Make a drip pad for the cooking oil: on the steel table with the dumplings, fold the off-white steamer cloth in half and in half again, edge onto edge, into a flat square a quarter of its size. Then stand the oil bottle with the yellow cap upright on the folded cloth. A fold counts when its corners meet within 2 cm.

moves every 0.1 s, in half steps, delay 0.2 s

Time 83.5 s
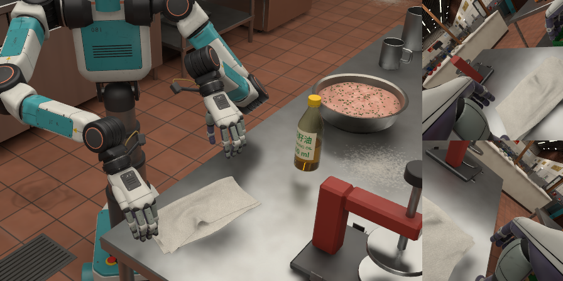C533 R465708483500600501564501424064t515508622i521587623m504587623r487588620l472588605e379656545 L510695540503600495447506585064t515492622i521413623m504413623r487413620l472412605e532699618

R520510514t500505500i500496500m500495500l500496501 L515528482502496501500m500505500l500504501
R529514519i500496500m500496500r500496500l500496501 L520540473503494503500i500504500m500505500r500504500l500503501
R538516524498498499500i500497500r500496500l500499500 L524552465503494503500t500498500r500504500l500501500
R542518527t500501500 L526556462503494503500t500498500l500501500
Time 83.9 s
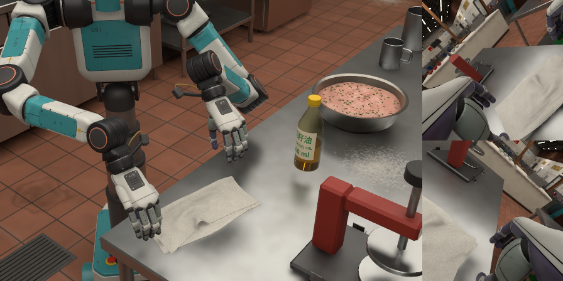C533 R467710484500600501564501423055t515513622i521583623m504583623r488584620l472584606e380657545 L511699538503600496446505584056t515488622i521418623m504417623r487416620l472415606e532699619

R539518525499498502500t500499500i500500499l501499500 L527552465503492503500t500501500i500501500l500501500
R535516521t500506499i500497500m500497500e526502503 L523544470502494501500t500496500i500504500m500502500
R523510516t500501500i500499500m500499500l500503499 L515532479502496501500t499500500i499500500m499500500l500497499
R512504510l500500501 L509518486t500498500i500501500m500501500l501500500
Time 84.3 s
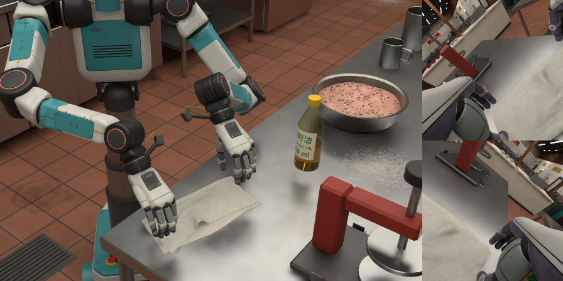C533 R476714490500600500565500424052t515514622i521580623m504580623r488581620l472583606e386660546 L517710530501600499441501581051t515486622i521420623m504420623r487420620l472417606e529701619

R506502505i500501500m500501500 L505508494i500498500m500499500l501503501
Rm500501500l500499501 L501502498l500503501
Rl500499500
L499498502l500499500
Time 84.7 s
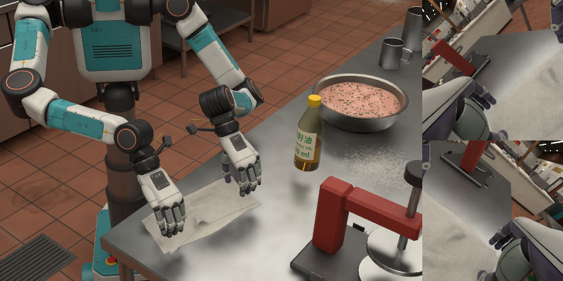C533 R479716492499600500565500424049t515515622i521579623m504579623r488581620l472583606e389660546 L520716526500600500440500580049t515485622i521421623m504421623r487420620l473417606e529702618

R499500502
R499506502l500499500 L500506503
R500514500501498498500l500498501 L499514502
R500522500 L499522502498498499500
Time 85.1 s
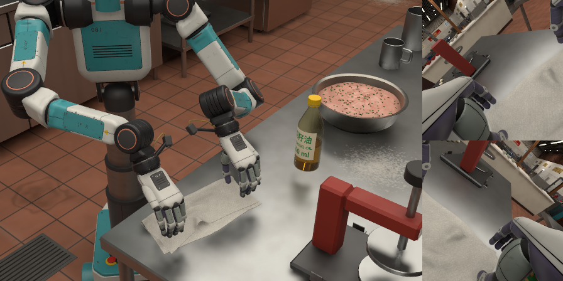C533 R479716492499600500565500424050t515515622i521580623m504580623r488581620l472582606e389660546 L520716526500600500440500580049t515485622i521420623m504420623r487420620l473418606e529702618

R500526500l500499500 L500526500
R500526500l500502500 L499526502
R499522502 L499522502
R499516502 L499516502
